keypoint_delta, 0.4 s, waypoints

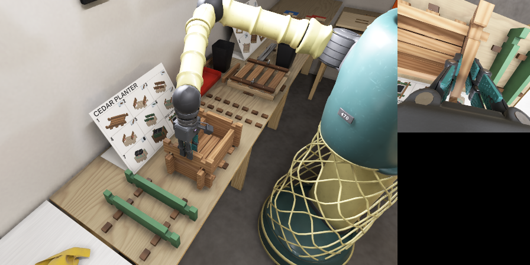R -34 691 599, 0 100 0, -52 0 -85, 18. Camera 854, 0 71 71, 100 0 0

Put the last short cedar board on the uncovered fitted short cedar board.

R500510500490500484510500516
